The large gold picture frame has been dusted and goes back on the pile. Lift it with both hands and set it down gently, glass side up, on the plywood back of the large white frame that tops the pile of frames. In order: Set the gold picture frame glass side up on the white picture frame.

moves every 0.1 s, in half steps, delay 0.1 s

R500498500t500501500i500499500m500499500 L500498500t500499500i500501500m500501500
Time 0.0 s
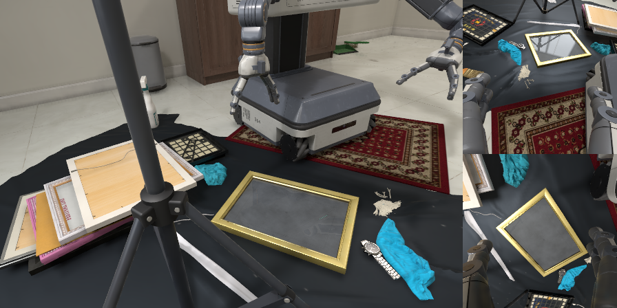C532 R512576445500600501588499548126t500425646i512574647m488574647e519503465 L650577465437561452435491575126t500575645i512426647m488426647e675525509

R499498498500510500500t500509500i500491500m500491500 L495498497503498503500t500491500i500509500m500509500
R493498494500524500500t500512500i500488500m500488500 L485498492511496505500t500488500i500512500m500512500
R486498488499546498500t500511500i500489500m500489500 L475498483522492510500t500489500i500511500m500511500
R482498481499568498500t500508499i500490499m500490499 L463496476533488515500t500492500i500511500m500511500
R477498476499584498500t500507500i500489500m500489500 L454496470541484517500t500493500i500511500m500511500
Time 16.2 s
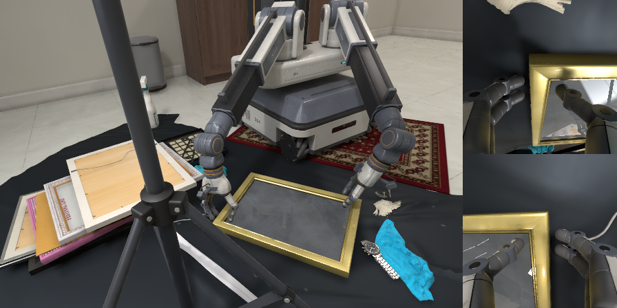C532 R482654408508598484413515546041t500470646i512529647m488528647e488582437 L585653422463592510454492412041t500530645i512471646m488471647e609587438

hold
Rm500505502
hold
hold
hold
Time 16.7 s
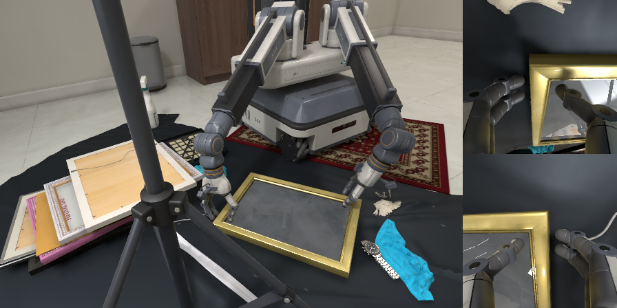C532 R482654408508598484413515546041t500470646i512529647m488529647e488582437 L585653422463592510454491412041t500530645i512471646m488471647e609587438

Lt500500501
Rm500505501
Li500498501
hold
Rt500502500i500498500m500502501 L500506502t500497500i500500501m500502500
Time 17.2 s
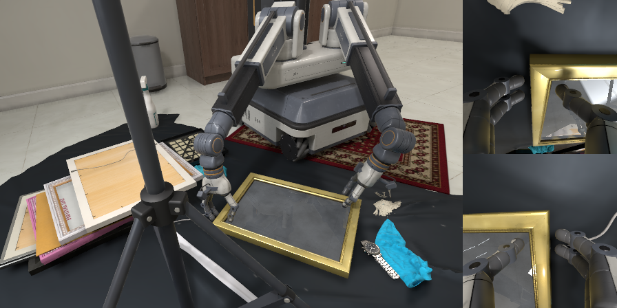C532 R482654408508598484413515546041t500470646i512529647m488529646e488582437 L585653422463592510454491412042t500530646i512471647m488471647e609587438

Rt500506500i500495500m500496501 Lt500494500i500505500m500505500
hold
Rt500506500i500495500m500495500 L501506504t500494500i500506500m500505500
R502506500t500506500i500495500m500495500 L501506504t500494500i500506500m500505500
Rt500506500i500495500m500494500 Lt500494499i500505500m500505500
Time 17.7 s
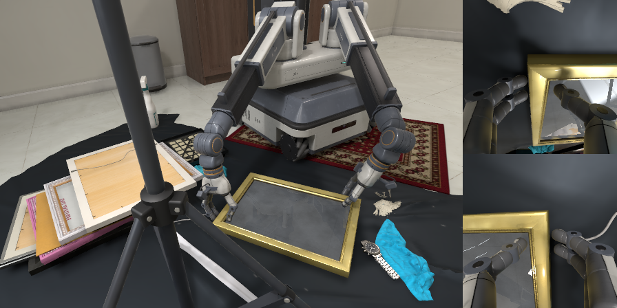C532 R482654408509598484413515546033t500475646i512523647m488527647e487582437 L585653422463592510454491412033t500527646i512476647m488477646e609586438

Rt500506500i500495500 Lt500494499i500502499m500505500
Rt500506500i500499500m500494500 Lt500495500i500500499m500499500
Rt500500499m500498500 Lt500500501i500502499m500501499
Rt500509497i500492498m500493498 Lt500491497i500509498m500508497
Rt500520491i500483494m500485494 Lt500479491i500518494m500517494
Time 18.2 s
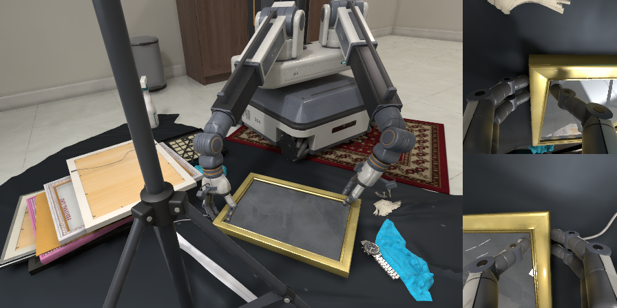C532 R482654408510598483413516546026t500478645i512522647m488522647e487582438 L585653421463593510454491412027t500522645i512478646m488479646e609586438

Rt500530485i500475489m500477490 Lt500471486i500524491m500523491
Rm500477490
Ri500476490 Lm500522491
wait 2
R500500500 L500500500
R500492500 L500492500
R500480500 L500480502
R500464500 L500464500t500476489i500521492m500520492
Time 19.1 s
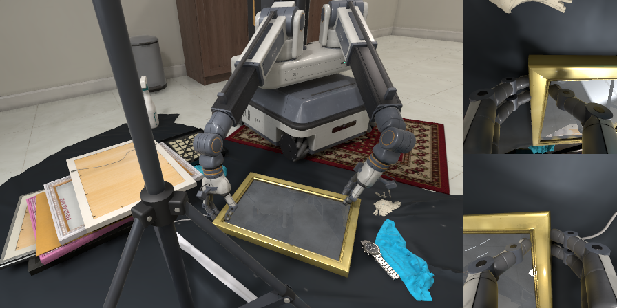C532 R482654408509598484413516546022t500481644i512520646m488520646e487582438 L585653422464593511454492412022t500520644i512481646m488481646e609586438

R500452500 L500452500t500475488i500522491m500521491
R500450500 L500452500t500481490m500517493
R501468502t500510497i500488496m500489497 L500470500t500491497i500511496m500511497
Rt500484510i500509506m500509506 Lt500514509i500491506m500491506
Rt500488510i500506506m500506506 Lt500512509i500494506m500494506
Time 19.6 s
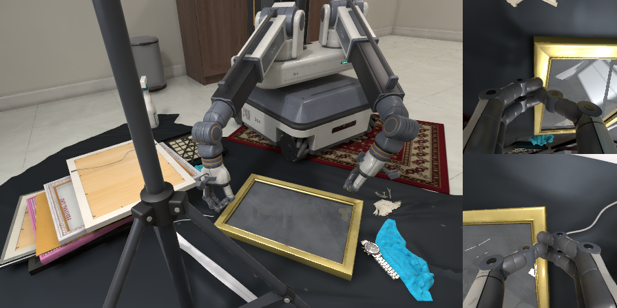C532 R482644409509598484413515546000t500501636i512504642m488505641e488574438 L585643422464593511454492412000t500501637i512496641m488496641e609578438

R500496500t500491508i500503504m500503504 L500498500t500508507i500496504m500497504
Rt500499503i500498502m500499502 Li500501502
Rt500504500i500495500m500496500 Lt500497501i500504500m500504500
Rt500495500i500505500m500504500 L500498500498502500500t500505500i500495500m500494500
Rt500485500i500515500m500513500 L500496498492510500500t500514500i500485500m500485500
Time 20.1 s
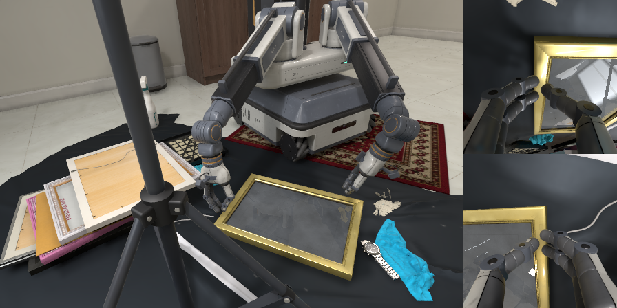C532 R482644409509598484413516546000t500492645i512507647m488508646e488574438 L585643422464593511454493412000t500510645i512492647m488493646e609578438

Rt500478500i500522500m500520500 L501496494484522500500t500520500i500479500m500479500
R500496498502500499500 L504496491473538499500
R501492496 L505494487464550497500
R500490494502498499500t500497500 L506492485456560495500
R501490494502498499500 L506490483454564493500
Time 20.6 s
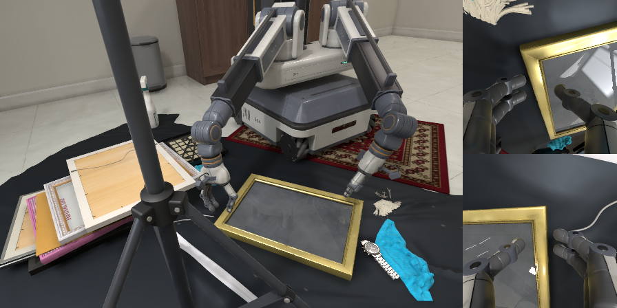C532 R482644408510598485413516546040t500470645i512528647m488528646e487573437 L586643419467594501428476435040t500529645i512472647m488472646e608576443

R501488496504500499500 L507490481453566488500
R501486496504500499500 L507490481454568486500
R500486494503498497500 L506488483455568482500
R500486494503498497500 L506488483457566481500
R499486496502500499500 L506488485460564480500
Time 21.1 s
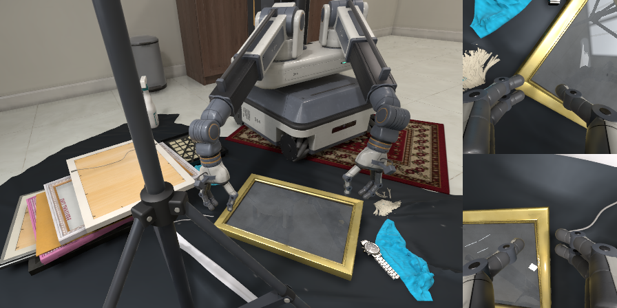C532 R482641407512599489412516546041t500470645i512529647m488529646e486571433 L588640414473594480404472501042t500530645i512471647m488471646e607574449

R500486498502500499500 L506490485462558478500
R500488498502500499500 L505490489471544482500
R500490498 L502492492481530487500
L501494496489516493500
hold
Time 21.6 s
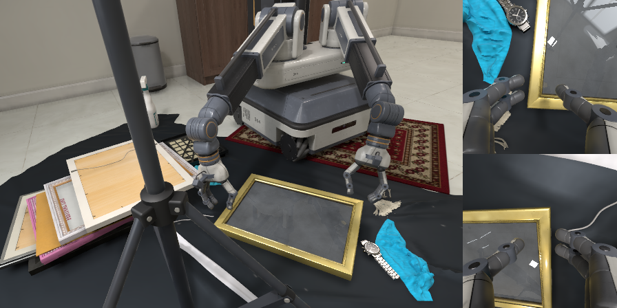C532 R482639406513599491413516546041t500470645i512529647m488529646e486569432 L589638410476591467411493546042t500530645i512471647m488471646e606574454

hold
R502512499 L498514500
R502528499502498500500 L498530500
R502544499 L498544500
R500552498 L500550500
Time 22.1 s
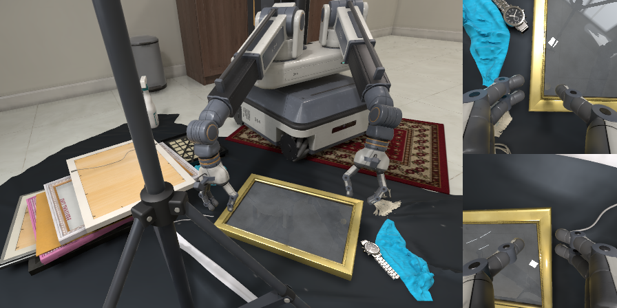C532 R483643406513599492412515545041t500470645i512529647m488529646e486574431 L589643410476591466412494546042t500530645i512471647m488471646e606579453

R500548500 L500550502
R500540500 L500540500
R500526500 L500528500
R500516500 L500518500
R500508500
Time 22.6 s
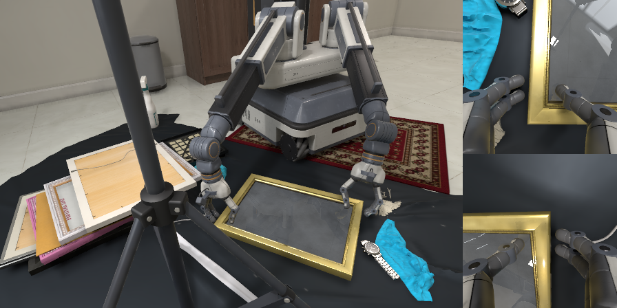C532 R483654406513599492412515545041t500470645i512529647m488529646e485583430 L589653410475591466412493546042t500530645i512471647m488471646e606587452

hold
Rm500501501 Lt500500501
hold
Lm500499501
Ri500501500m500502501
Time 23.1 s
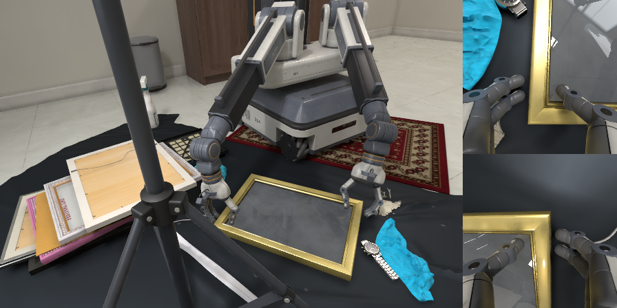C532 R483654406513599492412515545041t500470645i512528646m488528646e485583430 L589653410475591466412493546042t500530645i512471647m488472646e606587452

hold
hold
hold
Ri500502500 Lm500498501
Ri500501500 Lt500499501
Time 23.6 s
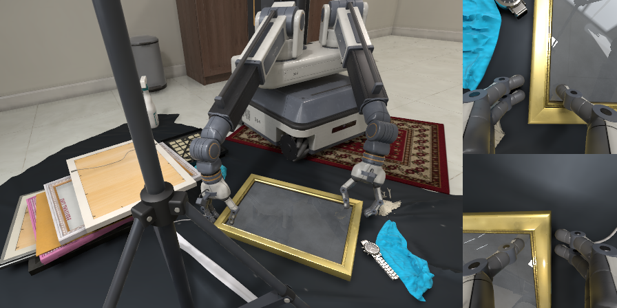C532 R483654406513599492412515545041t500470645i512529646m488528646e485583430 L589653410475591466412493546042t500530645i512471647m488472647e606587452

Rm500503501 L501510502
Rm500502501 L501506502i500501500m500500501
Rt500504500i500496500m500496500 Lt500495500i500505500m500505500
L500506502t500494500m500506500
Rt500505500i500496500 Li500505500m500506499
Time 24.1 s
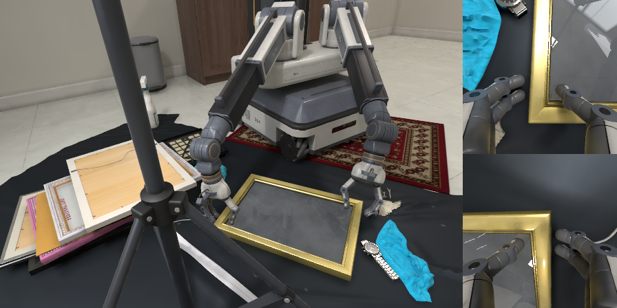C532 R483654406513599492412515545040t500470645i512528646m488528646e485583430 L589653410475591466412493546040t500530646i512473647m488473647e606587453

Rt500505500i500496500m500496500 Lt500494499i500505500m500506499
Rt500505500i500496500m500496500 Lt500494500i500505500m500501500
Rt500505500i500496500m500496500 Lt500495500i500505500m500501500
Rt500505500i500496500m500496500 Li500499500
Rt500505500i500501500m500496500 Lt500496500i500499499
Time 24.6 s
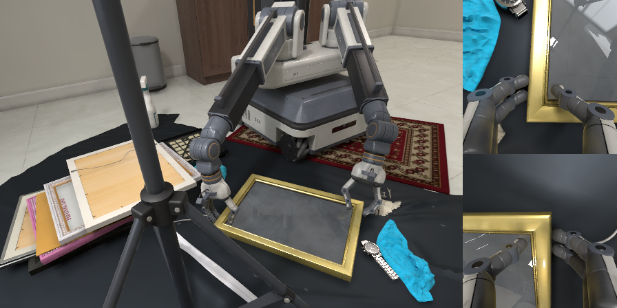C532 R483654406514599491412516545031t500475645i512523646m488523646e485583430 L589653410475591466412493546028t500522645i512478647m488476647e606586452

Rt500504500m500499500 Lt500496500
Rt500504500m500501500
Rt500504499i500495499m500495499 Lt500495498i500505499m500506498
Rt500515494i500485496m500485496 Lt500483493i500514496m500515495
R500500500500500500500t500524489i500477492m500477492 L500498500500500500500t500473487i500522493m500522492
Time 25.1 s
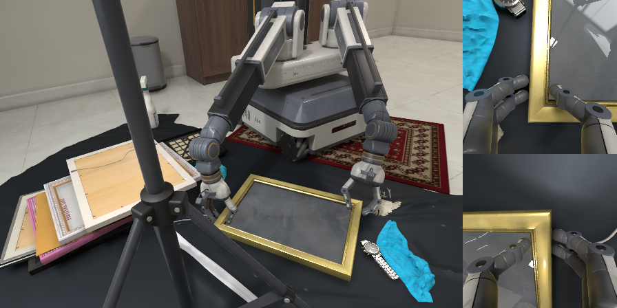C532 R483654406514599491412516545026t500480644i512523646m488523647e485583431 L588653410475591467412493546025t500520645i512478646m488478646e606586453

Rt500527487i500477491m500476491 Lt500471486i500521492m500522491
Ri500477491 Lm500522491
Rm500476491 Li500521492
hold
Ri500477491
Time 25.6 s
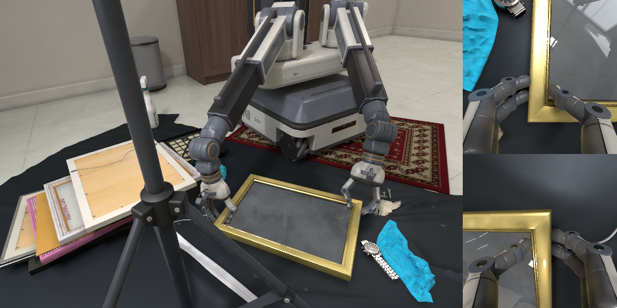C532 R483654406514599491412516545022t500481644i512521646m488521646e485582430 L588653410475591467412492546022t500518644i512480646m488480646e606586453

R502500500 L502500500
R501502502 L504502499500500498500
hold
R500502502 L504502501
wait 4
L502502500
R500500500 L502500500
R500498500 L502496500
R502492500 L502492500
R500486500 L502486500
R500478500 L500478500
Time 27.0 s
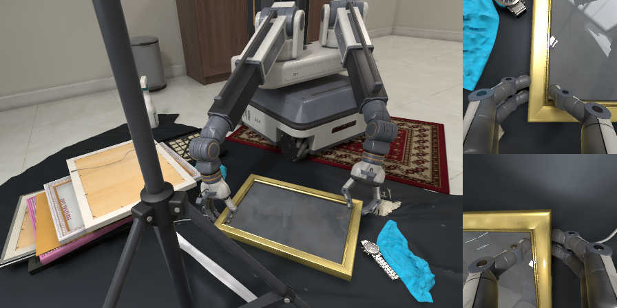C532 R483654406514599491412516545022t500481644i512521646m488521646e485582431 L589652410475591467412493546021t500518644i512480646m488479646e606585453

R498472500 L500474500
R500472502 L500474500t500478488i500517493m500521491
R500478502500502500500 L498478500t500477488
R500482500 L500484500
R500490500500500500500
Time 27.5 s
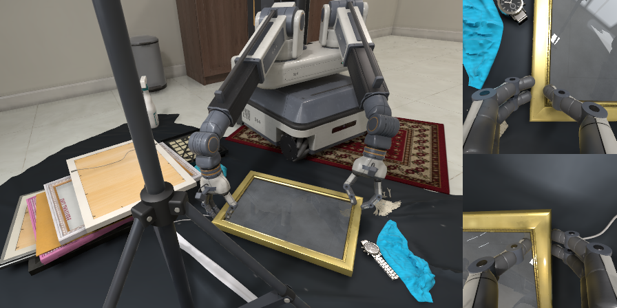C532 R483649406513599492413516546022t500481644i512521646m488521647e486578431 L589648410475591467412493546012t500513643i512485644m488482645e606581453

R500492500
R500494500
R500502500 L500502500
R500514500 L500510500
R500520500 L500514500
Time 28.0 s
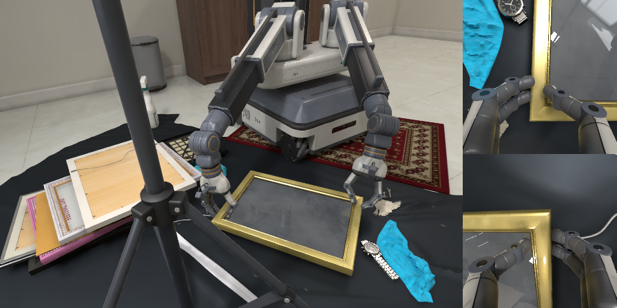C532 R483650406513599492412515545022t500481644i512521646m488521647e486579431 L589648410475591467412493546012t500513643i512485645m488482645e606583453

R500518500 L500516500
R500510500 L500508500t500482491i500513495m500517494
L500500500t500498498i500501499m500504498
R500496500 Lt500513502i500489502m500492501
L500500502t500517502i500486502m500489501
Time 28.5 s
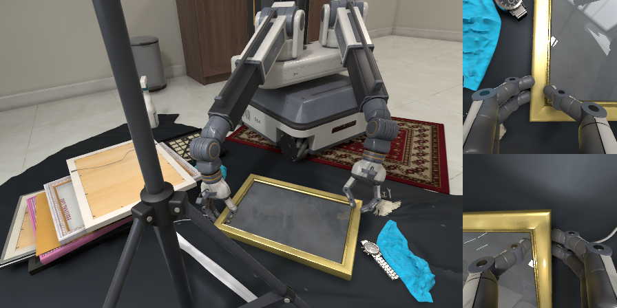C532 R483654406513599492412516546022t500481644i512521646m488521647e485582430 L589651410475591467412493547012t500513643i512485645m488482646e606585453

Lt500520503i500484502m500488501
Lt500512502i500492501m500493501
Lt500503500i500497500m500498500
hold
L498500500502500499500
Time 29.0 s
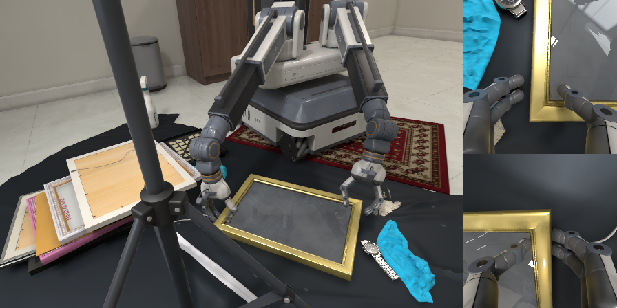C532 R483654406513599492412516546022t500481644i512521646m488521647e485582430 L589651410476591467412493546044t500532646i512471647m488470647e606585453

L498502501509498496500t500499500
L497506503
L498508501504500499500
L500508500
hold
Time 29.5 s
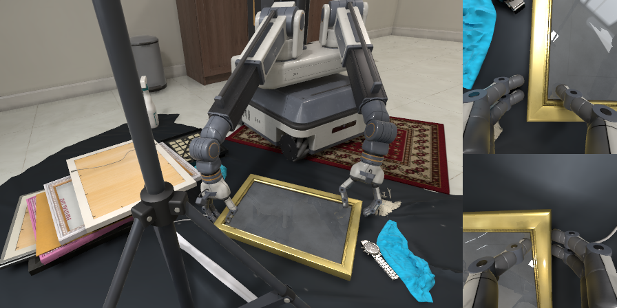C532 R483654406513599492412516546022t500481644i512521646m488521647e485582430 L588653411477593471411492545043t500530645i512471646m488471647e605585450

hold
hold
hold
hold
Lt500499500
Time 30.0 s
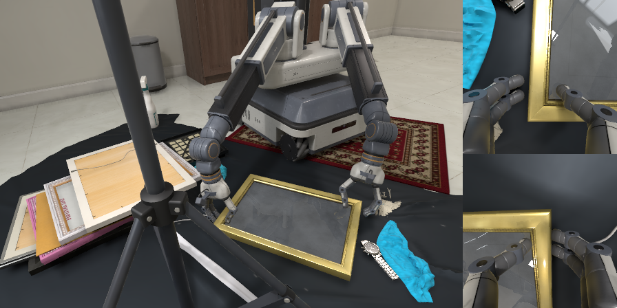C532 R483654406513599492412516546022t500481644i512521646m488521647e485582430 L588653411477593472411492545043t500531645i512471646m488471646e605586450

hold
Lt500498500
hold
Lt500498501
hold
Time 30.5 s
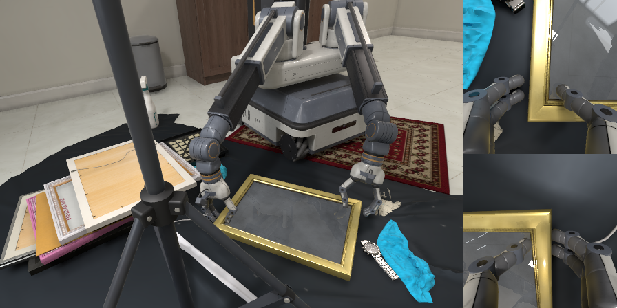C532 R482654406513599492412515546022t500482644i512521646m488521647e485582430 L588653411477593472411492545043t500531645i512471646m488471646e605586450

Lt500495500i500505500m500505500
Lt500494500
L502504500499500498500m500505500
Lt500494500i500505500m500505500
Lt500494500i500505500m500505500
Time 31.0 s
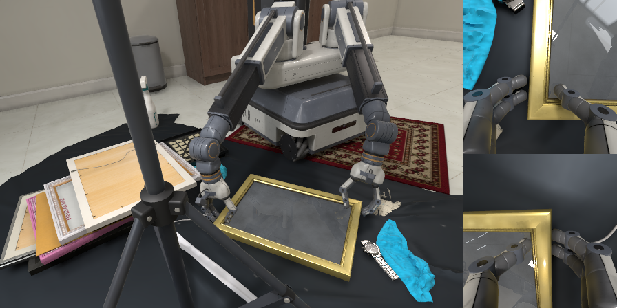C532 R482654406513599492412515546022t500482644i512521646m488521647e485582430 L588653411477593471411492545035t500527646i512475646m488476646e605585450

Lt500494500m500505500
Lt500494500i500505500m500499500
Lt500495500i500499500m500499500
Lt500495500
Lt500492497i500507498m500508498
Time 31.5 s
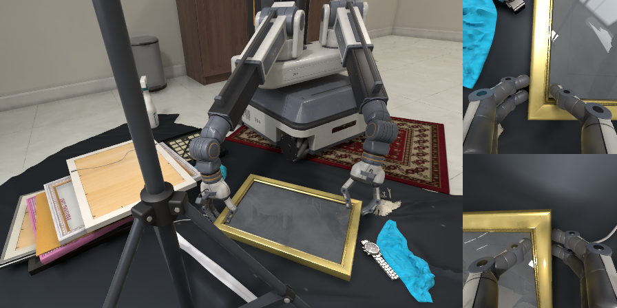C532 R483654406513599492412515546022t500482644i512521646m488521647e485582430 L588653411477593471411492545026t500521646i512478647m488477647e605585450

Lt500481492i500517495m500517495
Lt500472485i500525490m500524490
Lt500471486m500523491
Lt500471485
R502496500 L500502500t500472486
R502492500 L500498498
R502486500 L500492498
R502480500 L500484500
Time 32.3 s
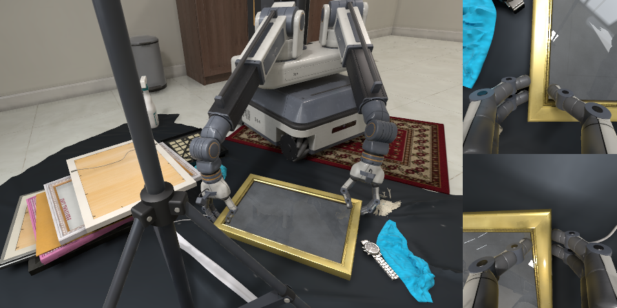C532 R483653406513599492412515546022t500482644i512521646m488521647e486582431 L588653411477593472411492545022t500518644i512480646m488479646e605585450

R500474500 L500476500
R500472500 L500472500
R500474500m500475489 L500472500
hold
R500490500 L500490500
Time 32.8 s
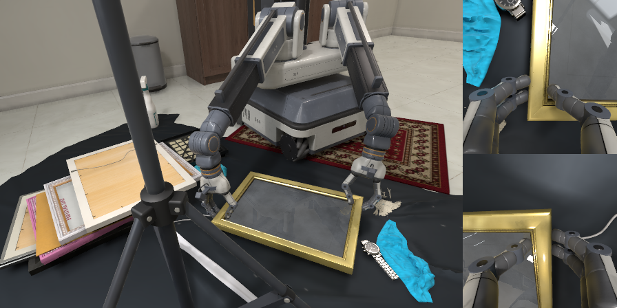C532 R483649406513599492412516546022t500482644i512521646m488521647e486578431 L588648411477593471411492545021t500518644i512480646m488479647e605581451

Li500524490m500524490
Rt500521489i500479492m500478491 L500500500t500490496i500513496m500514495
R500500500t500509497i500489497m500490497 Lt500492497
Rt500485510i500509506m500509507 Lt500512510i500494506m500494506
R500500500t500489509i500506506m500506506 Lt500511509i500496505m500495505
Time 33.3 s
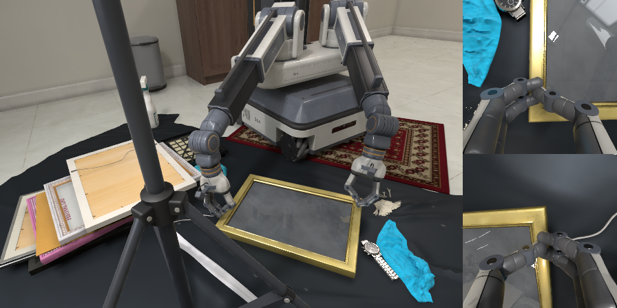C532 R483649406513599492412516546000t500499638i512505643m488505642e486578431 L588648411478593471411493545000t500500638i512495643m488495643e604581451

Rt500492507i500503504m500503504 Lt500509507i500498503m500498503
R500496500t500500502i500498501m500498501 Lt500501503i500503501m500503501
Rt500503501i500495500m500496500 Lt500497501i500504500
Rt500504500i500495500m500495500 Lt500496498i500503499m500503499
R500490498498496500500t500490500i500510500m500510500 L501488502501496502500t500499498i500500499m500500499
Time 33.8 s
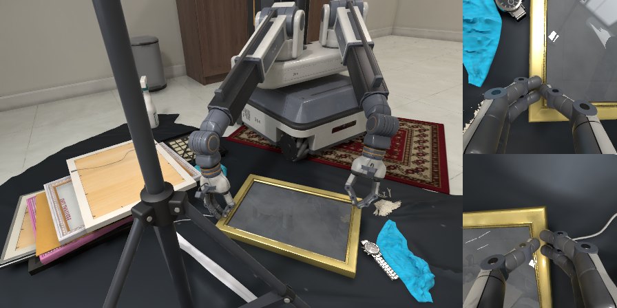C532 R483649406513599492412516546000t500492645i512507646m488507646e486578431 L588648411478593471411493545000t500506646i512495647m488494646e605581451

R499476496496486501500t500480500i500520500m500519500 L503472505505488505500t500507500i500493500m500493500
R500470494493478502500t500475500i500523500m500523500 L506466508508480508500t500515501i500486501m500486501
R500476492493470504500i500518500m500518500 L507474512512472511500t500516501i500484501m500485501
R499486489491466504500 L509484515515468514500
R499492489489464501500i500505500 L509492515515466516500m500494500
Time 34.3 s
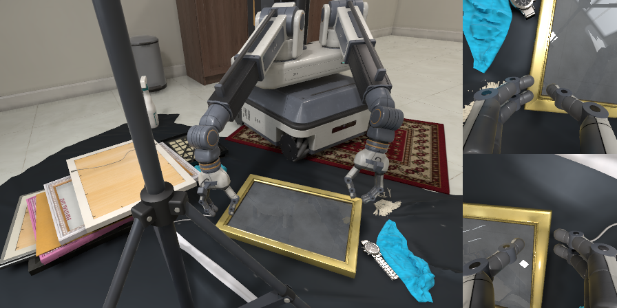C532 R483644404513599489405516528042t500469646i512529647m488529647e486574431 L590642413476593474406484529020t500520645i512482647m488482647e606576452

R499496489489464501500 L509496513515466516500
R499500487491464504500m500501500 L509500515515468514500
R499502487491464504500 L509502515515468514500
R499504489491464504500 L509506515513466514500
R499508489489464503500 L509510515513466516500
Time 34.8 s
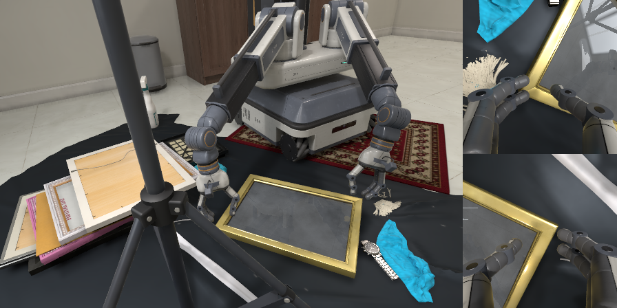C532 R482645400516598485402514490047t500467645i512531647m488532647e484575430 L592643417470593478406468492028t500523645i512478647m488478647e612577453

R499516489489464503500 L509516515515468516500
R498524491491470502500 L507524512514472512500
R500530494496480501500 L504532507508482508500
R499530498498490501500 L503532503503490505500
R500524498 L502526500
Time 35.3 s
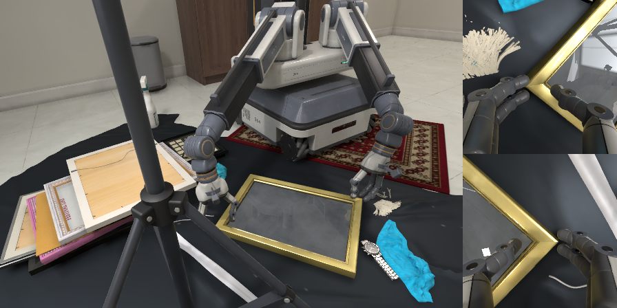C532 R482652398518597483406511467047t500467645i512531647m488532647e482582429 L594650420465592480413461469028t500523645i512478647m488478647e615584454

R500514500 L500514500
R500504500
hold
hold
hold
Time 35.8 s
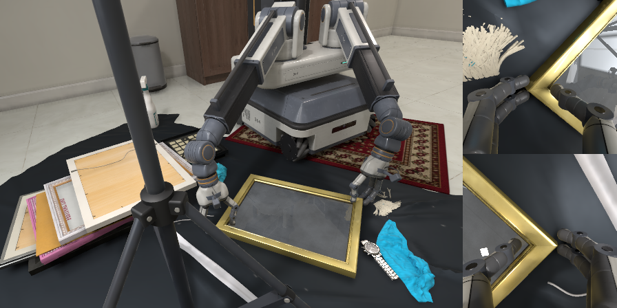C532 R482654398518597482406511467048t500466645i512531647m488531646e482583428 L594652420465592480413461469028t500523645i512478647m488478647e615585454

hold
Rt500501500
Rm500501500 L500498500
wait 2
Rt500504500i500497500m500498501 Lt500497500i500501499m500503500
Rt500505500i500495500m500496500 Lt500495500i500501500m500505500
